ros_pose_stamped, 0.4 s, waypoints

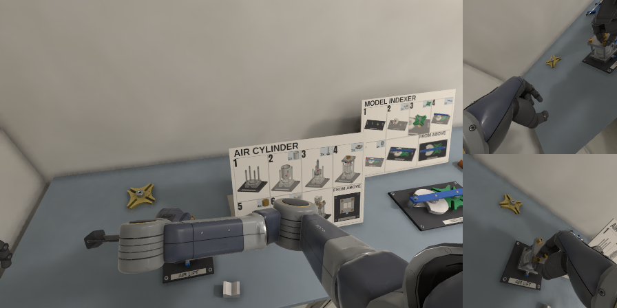R 425 34 128, 0 0 -100, 95 -31 0, 1, tips 16 35 124, 16 58 125, 7 45 63, -10 43 56, -22 42 51. L 397 334 232, 0 0 -100, -94 34 -1, 12, tips 15 -28 124, 15 -66 125, 7 -44 74, -10 -40 66, -21 -39 60. Base. Head -18 42. Camera 113 -24 672, 71 -23 -67, -31 -95 0
right_pose: {position: {x: 0.4251, y: 0.0340, z: 0.1282}, orientation: {x: -0.809, y: -0.588, z: -0.001, w: 0.001}}
right_gripper: {position: 0.0013}
right_thumb: {thumb_x: 0.0157, thumb_y: 0.0352, thumb_z: 0.1238}
right_index: {index_x: 0.0159, index_y: 0.0578, index_z: 0.1247}
right_middle: {middle_x: 0.0069, middle_y: 0.0451, middle_z: 0.0630}
right_ring: {ring_x: -0.0099, ring_y: 0.0429, ring_z: 0.0558}
right_little: {little_x: -0.0218, little_y: 0.0418, little_z: 0.0508}
left_pose: {position: {x: 0.3974, y: 0.3336, z: 0.2321}, orientation: {x: -0.573, y: 0.819, z: -0.002, w: 0.001}}
left_gripper: {position: 0.0118}
left_thumb: {thumb_x: 0.0151, thumb_y: -0.0280, thumb_z: 0.1242}
left_index: {index_x: 0.0150, index_y: -0.0658, index_z: 0.1254}
left_middle: {middle_x: 0.0066, middle_y: -0.0438, middle_z: 0.0740}
left_ring: {ring_x: -0.0099, ring_y: -0.0402, ring_z: 0.0659}
left_little: {little_x: -0.0214, little_y: -0.0393, little_z: 0.0597}
base: {forward: 0.0000, left: 0.0000, turn_left: 0.000}
head: {pan: -0.313, tilt: 0.733}

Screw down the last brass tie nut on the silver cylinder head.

right_pose: {position: {x: 0.4248, y: 0.0346, z: 0.1286}, orientation: {x: -0.725, y: -0.688, z: 0.000, w: 0.000}}
right_gripper: {position: 0.0052}
right_thumb: {thumb_x: 0.0155, thumb_y: 0.0314, thumb_z: 0.1238}
right_index: {index_x: 0.0171, index_y: 0.0604, index_z: 0.1249}
right_middle: {middle_x: 0.0069, middle_y: 0.0452, middle_z: 0.0630}
right_ring: {ring_x: -0.0099, ring_y: 0.0419, ring_z: 0.0558}
right_little: {little_x: -0.0214, little_y: 0.0418, little_z: 0.0508}
left_pose: {position: {x: 0.3973, y: 0.3340, z: 0.2321}, orientation: {x: -0.573, y: 0.819, z: -0.002, w: 0.002}}
left_gripper: {position: 0.0111}
left_thumb: {thumb_x: 0.0154, thumb_y: -0.0277, thumb_z: 0.1242}
left_index: {index_x: 0.0147, index_y: -0.0657, index_z: 0.1253}
left_middle: {middle_x: 0.0066, middle_y: -0.0432, middle_z: 0.0737}
left_ring: {ring_x: -0.0099, ring_y: -0.0401, ring_z: 0.0657}
left_little: {little_x: -0.0209, little_y: -0.0392, little_z: 0.0591}
base: {forward: -0.0001, left: -0.0002, turn_left: 0.000}
head: {pan: -0.310, tilt: 0.733}
